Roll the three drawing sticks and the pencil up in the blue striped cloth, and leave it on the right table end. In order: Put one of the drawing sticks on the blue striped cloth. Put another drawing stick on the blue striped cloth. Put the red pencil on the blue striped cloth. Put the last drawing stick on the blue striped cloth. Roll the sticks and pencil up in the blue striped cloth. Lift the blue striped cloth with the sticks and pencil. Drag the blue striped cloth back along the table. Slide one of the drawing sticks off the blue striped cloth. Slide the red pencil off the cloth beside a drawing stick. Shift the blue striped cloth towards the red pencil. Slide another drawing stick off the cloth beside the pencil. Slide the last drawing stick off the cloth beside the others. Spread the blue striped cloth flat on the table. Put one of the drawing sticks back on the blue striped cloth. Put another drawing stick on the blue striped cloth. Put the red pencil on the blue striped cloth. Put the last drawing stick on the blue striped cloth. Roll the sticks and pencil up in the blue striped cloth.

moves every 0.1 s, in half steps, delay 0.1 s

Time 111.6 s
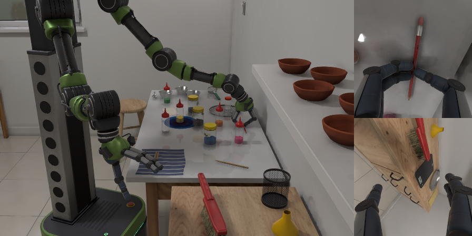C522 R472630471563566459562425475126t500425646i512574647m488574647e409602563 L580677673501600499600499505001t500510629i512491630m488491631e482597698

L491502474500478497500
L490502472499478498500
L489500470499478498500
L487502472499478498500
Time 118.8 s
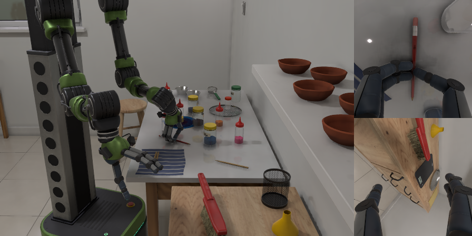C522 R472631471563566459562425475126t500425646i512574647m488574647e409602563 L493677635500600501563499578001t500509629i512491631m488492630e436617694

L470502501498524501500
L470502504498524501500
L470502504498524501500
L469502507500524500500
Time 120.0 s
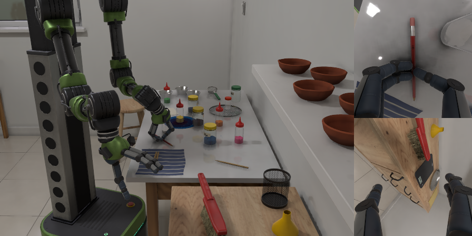C522 R472631471563566459562425475126t500425646i512574647m488574647e409602563 L479677637500600501589500546001t500509629i512490631m488492630e427621706

L478502511498524501500
L478502511498524501500
L479502509500524500500
L479502509500524500500
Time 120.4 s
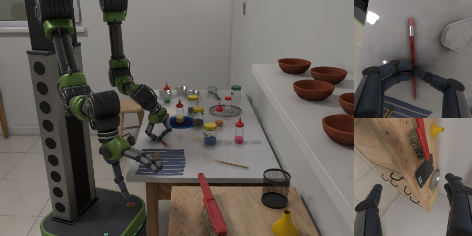C522 R472630471563566459562425475126t500425646i512574647m488574647e409602563 L476677638500600500594500533001t500509629i512490631m488492630e424621711

L479502509499522498500
L479502509498522501500
L481502508500524500500
L482502507500524500500
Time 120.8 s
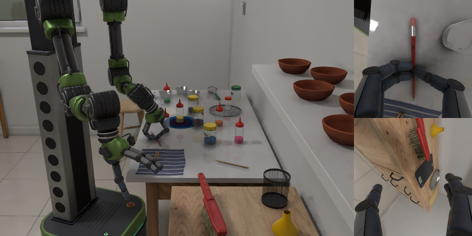C522 R472631471563566459562425475126t500425646i512574647m488574647e409602563 L472677639500600500598500520001t500509629i512490631m488492630e422621715

L482502507500524500500
L482502507498522501500
L482502507498522501500
L482502507500524500500
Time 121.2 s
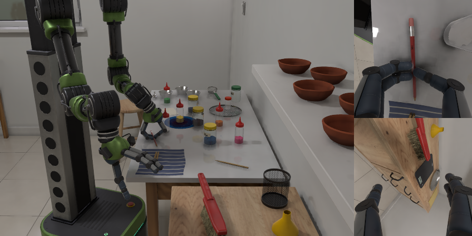C522 R472631471563566459562425475126t500425646i512574647m488574647e409602563 L470677640500600500600500507001t500509629i512490631m488492630e421621719

L482502507500524500500
L484502505500524500500
L484502505500524500500
L485502504500524500500
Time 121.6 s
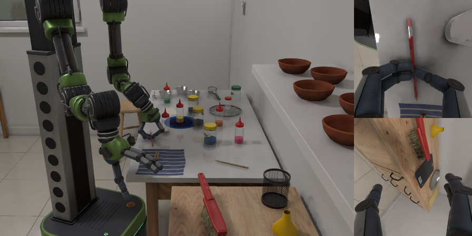C522 R472630471563566459562425475126t500425646i512574647m488574647e409602563 L467677641500600500600500493001t500509629i512490631m488492630e420621722

L485502504498522501500t500500501i500504498
L484502505498522501500
L484502505500524500500
L484502505500524500500
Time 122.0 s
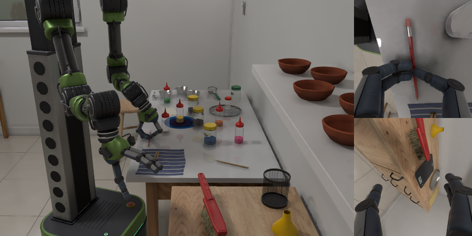C522 R472631471563566459562425475126t500425646i512574647m488574647e409602563 L465677641500600500598500479001t500509629i512490631m488492630e419621725

L485502504500524500500
L485504504500524500500
L485502504500524500500
L484502503498522501500
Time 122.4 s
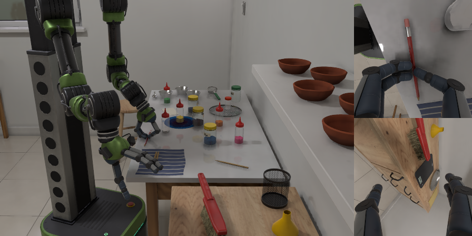C522 R472630471563566459562425475126t500425646i512574647m488574647e409602563 L463677641500600500594500466001t500510629i512490631m488492630e418621728

L484502503498522501500
L485502504500524500500
L485502504500524500500
L487502503500524500500
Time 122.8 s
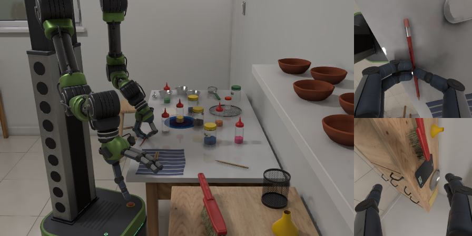C522 R472630471563566459562425475126t500425646i512574647m488574647e409602563 L460677641500600500588500453001t500510629i512490632m488492630e417620731

L486502501500524500500
L486502501500524500500
L484502503500524500500
L487502503500522500500
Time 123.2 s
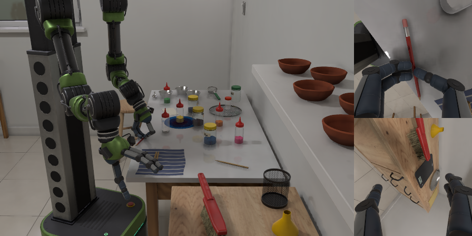C522 R472630471563566459562425475126t500425646i512574647m488574647e409602563 L458677641500600500581500442002t500510629i512489632m488492630e416620733

L487502503498520501500
L488502502498518501500
L490502503500516500500
L491502502500514500500
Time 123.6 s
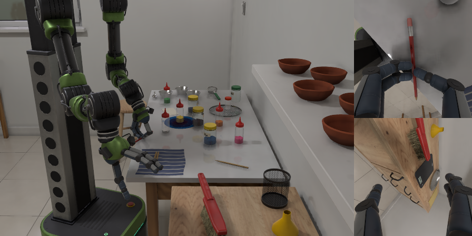C522 R472630471563566459562425475126t500425646i512574647m488574647e409602563 L456677642500600500574500433001t500510630i512490631m488492630e415619735

L493502504500512500500
hold
hold
hold
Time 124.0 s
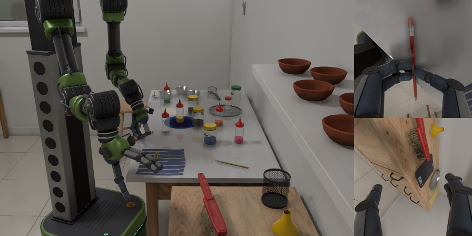C522 R472630471563566459562425475126t500425646i512574647m488574647e409602563 L455677642500600500570500428001t500510630i512490631m488492630e415619736

L498500501t500498499i500505497m500501499
Lt500497498i500506497m500502499
Li500505497
Lt500499500i500501500m500501500
Lt500501501i500498501m500499500
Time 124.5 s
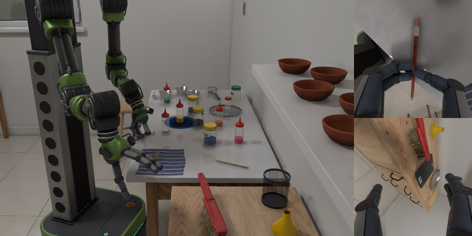C522 R472631471563566459562425475126t500425646i512574647m488574647e409602563 L455677642500600500570500428000t500509629i512492630m488493630e415619736

Lt500503501i500496501m500498500
Lt500505501i500495501m500496500
Li500496500
L500500503t500503500m500497500
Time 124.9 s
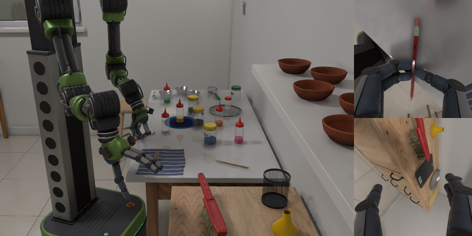C522 R472631471563566459562425475126t500425646i512574647m488574647e409602563 L455677642500600500569500428005t500511630i512489631m488491630e415619736

hold
Lt500503500i500498500m500497500
L497500500t500503500m500497500
L493498495500498500500t500503500
L488498489500494500500t500503500
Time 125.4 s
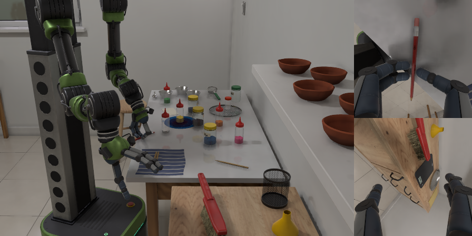C522 R472630471563566459562425475126t500425646i512574647m488574647e409602563 L455677642500600500569500428012t500515629i512486631m488487630e415619736

L486498483499490498500t500501500
L482500481499488498500t500499500
L481498480500486500500
L479498478498486501500i500500499
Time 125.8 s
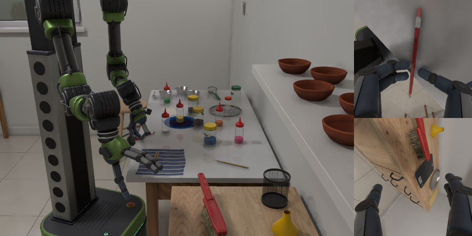C522 R472631471563566459562425475126t500425646i512574647m488574647e409602563 L453677639500600500573500431015t500517629i512485631m488485630e417620734

L481498480498486501500
L479500481499490498500
L482500481496492495500
L483500483495496494500
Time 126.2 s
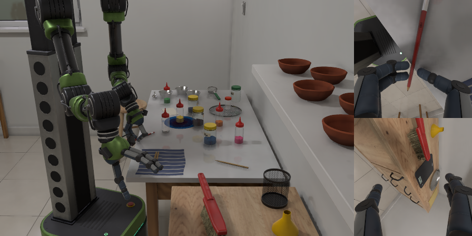C522 R472631471563566459562425475126t500425646i512574647m488574647e409602563 L450677635500600499578499438014t500516629i512485630m488485630e419620731

L486500486494498492500
L487500487492498491500
L487500487491500489500
L487502487491500489500
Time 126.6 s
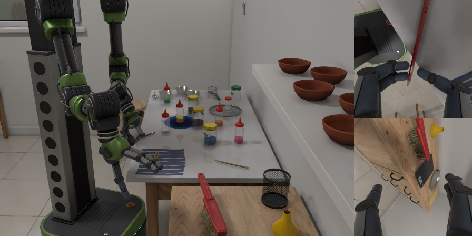C522 R472630471563566459562425475126t500425646i512574647m488574647e409602563 L448677632505600496579494439014t500516629i512485630m488485630e420620730

L487502487491500489500
L490504490491500489500
L493504495492500491500
L497506500494500492500
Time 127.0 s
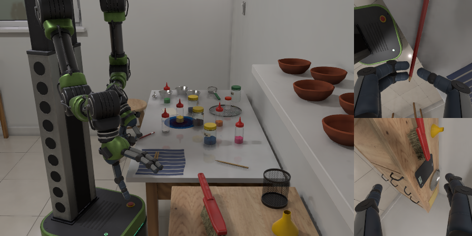C522 R472631471563566459562425475126t500425646i512574647m488574647e409602563 L446677629512599491579485440014t500516629i512485630m488485630e421620731

L498506501495500494500
L500504503496500495500
L498502501497500497500
hold
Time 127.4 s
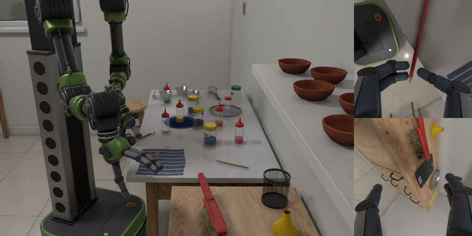C522 R472630471563566459562425475126t500425646i512574647m488574647e409602563 L446678629516598488578480441014t500516629i512485630m488485630e421620732

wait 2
L500498503t500499500i500501500m500501500
L498496504t500497498i500502499m500502499
Lt500499500i500501500m500501500
hold
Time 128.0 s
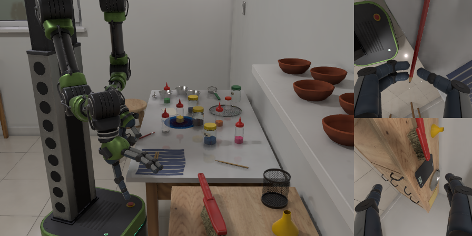C522 R472631471563566459562425475126t500425646i512574647m488574647e409602563 L446678629516598487578479441012t500515629i512486630m488486630e421620732

hold
Lt500496501i500504501m500504501
Lm500505500
Lt500495500i500505500m500505500
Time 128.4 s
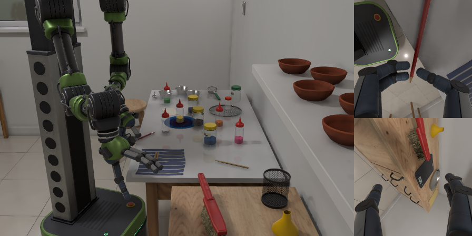C522 R472631471563566459562425475126t500425646i512574647m488574647e409602563 L445678629516598487578479441010t500514629i512487630m488487631e422620732

Lt500499500i500505500
Lt500498499i500501499m500501499
Lt500496497i500502498m500502498
hold
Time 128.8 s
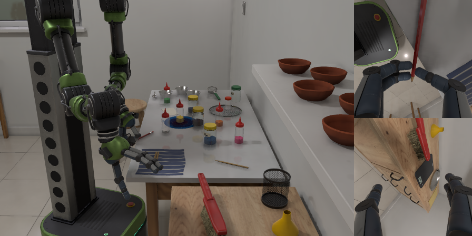C522 R472631471563566459562425475126t500425646i512574647m488574647e409602563 L445678629516598487578479441004t500512630i512491631m488490631e422620732

Lm500503499
Li500503499
Lm500503499
L498496501
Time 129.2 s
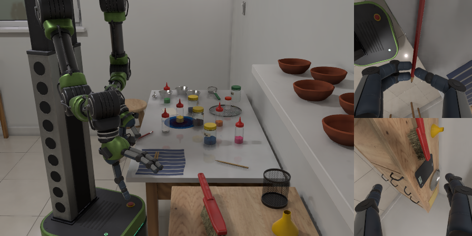C522 R472631471563566459562425475126t500425646i512574647m488574647e409602563 L445678629516598487578479441004t500511629i512490630m488490631e421620732

L498492501
L498486501
L500480503
L501472502
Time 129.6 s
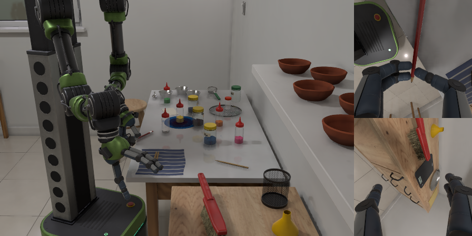C522 R472631471563566459562425475126t500425646i512574647m488574647e409602563 L445677629516598487578479441003t500511629i512490631m488490631e422620732

L503466497
L505464488500496500500
L511470476501492502500
L517476460503490503500
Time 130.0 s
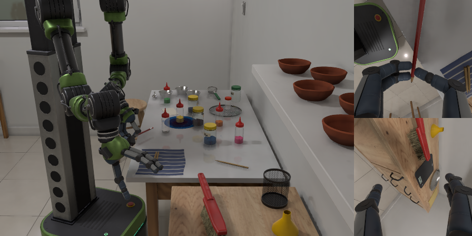C522 R472630471563566459562425475126t500425646i512574647m488574647e409602563 L446672628516598487578479441003t500511629i512490631m488490631e421620732

L522486448504486505500
L527490439502484506500
L531492433502482506500
L532492432501482504500
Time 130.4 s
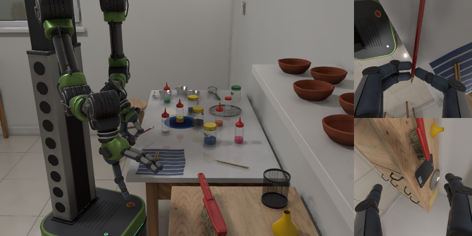C522 R472631471563566459562425475126t500425646i512574647m488574647e409602563 L450669620515598490583482447003t500511629i512490631m488490631e421621721

L531492433503482503500
L529492435504482505500
L529490435502482506500
L528490433502482506500
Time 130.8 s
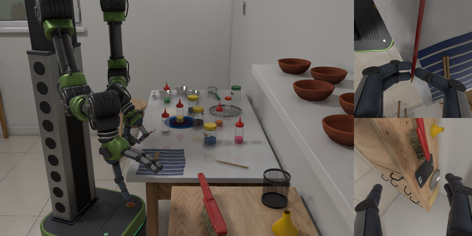C522 R472630471563566459562425475126t500425646i512574647m488574647e409602563 L455668608513599494589486456003t500511629i512490631m488490631e423621705

L528492433501480507500
L528494433501476507500
L526496434499474508500
L525496433499474508500
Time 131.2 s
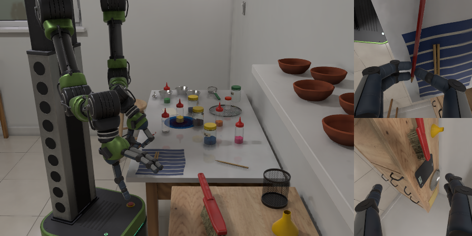C522 R472631471563566459562425475126t500425646i512574647m488574647e409602563 L460667595509600496594491467003t500511629i512490631m488490631e426617689

L528498433499474508500
L528498436498474507500
L526500440496476508500
L521502447495480507500
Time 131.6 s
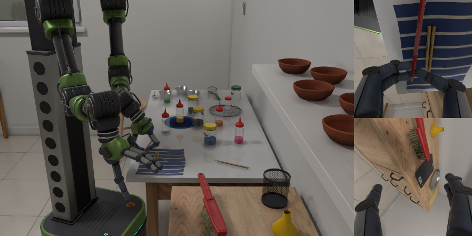C522 R472631471563566459562425475126t500425646i512574647m488574647e409602563 L465667583504600497598495483003t500511629i512490631m488490631e430610673

L519508456497486505500
L515512467497490503500
L509516477497494503500
L507516484
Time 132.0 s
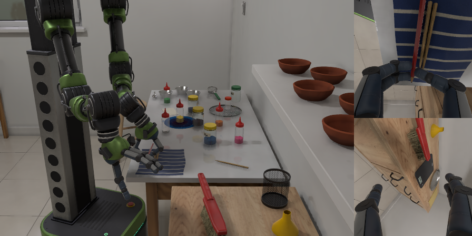C522 R472631471563566459562425475126t500425646i512574647m488574647e409602564 L469669575501600496600499493003t500511629i512490631m488490631e433604663

L504514489496500501500
L503508495
L502504499t500497499i500503498m500504498
hold
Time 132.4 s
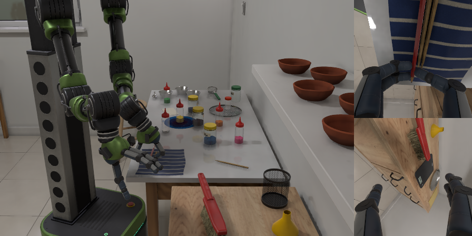C522 R472631471563566459562425475126t500425646i512574647m488574647e409602564 L470671572500600494600500494003t500511629i512490631m488490631e434601660

hold
hold
L500500503
L500502503
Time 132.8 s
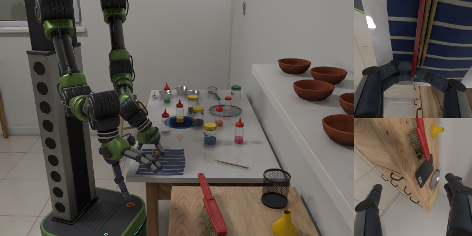C522 R472631471563566459562425475126t500425646i512574647m488574647e409602564 L470672572500600493600499494003t500511630i512490630m488491630e434601660

L500506503
L498510501
L498512501
L500510503
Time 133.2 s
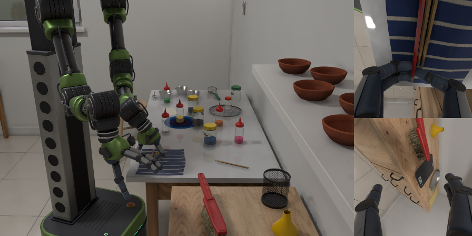C522 R472631471563566459562425475126t500425646i512574647m488574647e409602564 L470673572500600493600499494003t500511630i512490630m488491630e434601660

L500506503
L500504503
L500502503
hold
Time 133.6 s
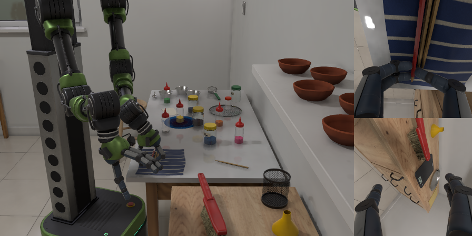C522 R472631471563566459562425475126t500425646i512574647m488574647e409602564 L470675572500600493600500494003t500511630i512490630m488491630e434601659

hold
Lt500498499i500502499m500502499
Lt500499500i500501500m500501500
Lt500501500i500499500m500499500
Lt500502500i500498500m500498500
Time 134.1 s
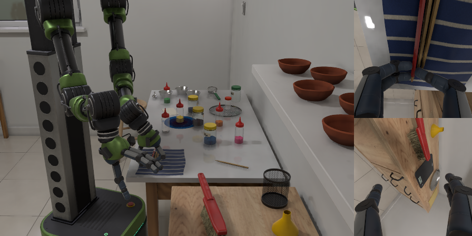C522 R472631471563566459562425475126t500425646i512574647m488574647e409602564 L470675572500600493600499494004t500511630i512490631m488490631e434601659

Lt500503500i500496500m500496500
Lt500503500
hold
hold
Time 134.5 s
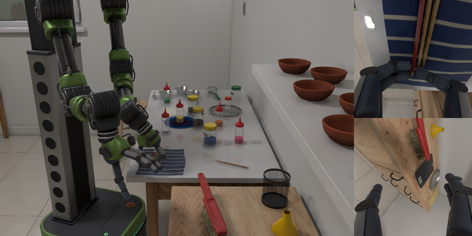C522 R472631471563566459562425475126t500425646i512574647m488574647e409602564 L470675572500600493600499494010t500514630i512487631m488487631e434601659

hold
L500494503i500499500
L500490503
L498480504
L497472505
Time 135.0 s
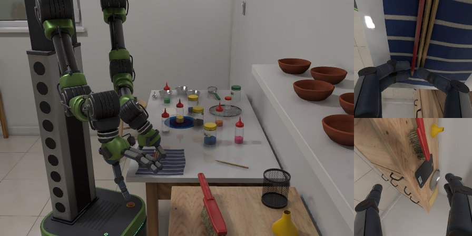C522 R472631471563566459562425475126t500425646i512574647m488574647e409602564 L470674572500600493600499494012t500515630i512486631m488486631e434601659

L497462505
L498460504
L498468504
hold
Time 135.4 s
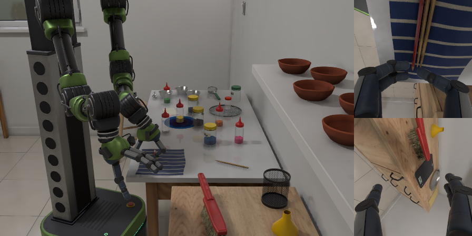C522 R472630471563566459562425475126t500425646i512574647m488574647e409602564 L470668572500600493600499494013t500515630i512485631m488486631e434602661

hold
L500498503
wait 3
R497498505498498501500
R496500508497496500500t500501500
R495504512496492501500t500504501i500497501m500497501
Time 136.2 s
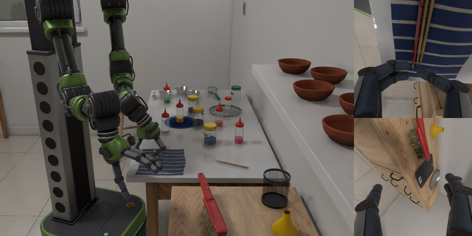C522 R472631471563566459562425476126t500425646i512574647m488574647e409602564 L470667572500600493600499494013t500515630i512485631m488486631e434602661

R493506516494488502500t500503500i500497500m500497500
R489510522490484503500t500504501i500496501m500496501
R486512524488482505500t500501499i500498499m500498499
R481514531485478504500t500503501i500498501m500498501
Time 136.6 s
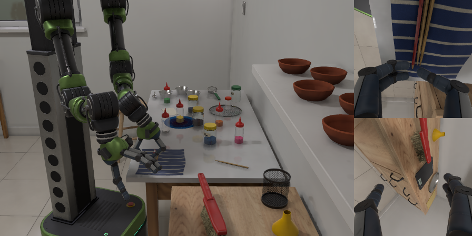C522 R471632473565565461564425482125t500429646i512570647m488570647e407604566 L470667572500600493600499494013t500515630i512485631m488486631e434602661

R478516533484474508500t500509503i500493502m500493502
R473518540482470510500t500502500i500498500m500498500
R471518544480468511500t500505501i500496501m500496501
R465518549479466512500t500497497i500502498m500502498
